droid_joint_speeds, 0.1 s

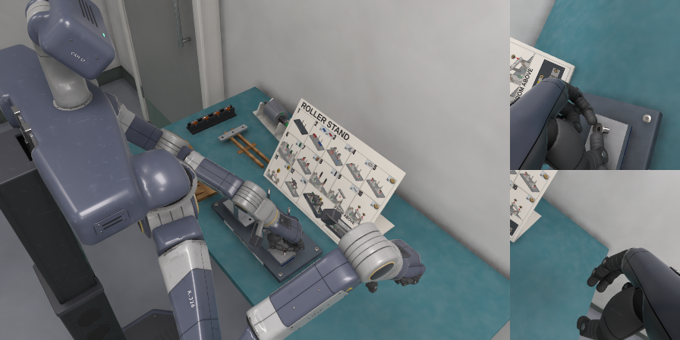R joints 102 75 -57 96 84 -87 -12, 364 -520 366, -1 0 -100, 100 0 -1, 41, tips 15 19 124, 23 74 126, 6 75 125, -10 40 66, -22 39 60. L joints -20 40 -63 67 13 -63 38, 404 -201 58, 0 9 -100, -74 67 6, 3, tips 17 -33 107, 19 -58 108, 7 -45 65, -10 -42 57, -22 -41 52. Torso joints 735. Base. Camera -109 -733 1130, 42 56 -71, 79 -61 0

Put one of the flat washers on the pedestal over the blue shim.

[0.00, 0.00, 0.00, 0.00, 0.00, 0.00, 0.00, 0.58, 0.000, 0.000, 0.000, 0.000, 0.000, 0.000, 0.000, 0.000, 0.000, 0.000, 0.000, 0.000, 0.000, 0.000, 0.000, -0.03, 0.00, 0.00, -0.07, -0.01, 0.06, 0.01, 0.99, 0.000, 0.000, 0.000, 0.000, 0.000, 0.000, 0.000, 0.000, 0.000, 0.000, 0.000, 0.000, 0.000, 0.000, 0.000, 0.000, 0.000, 0.000, 0.00]
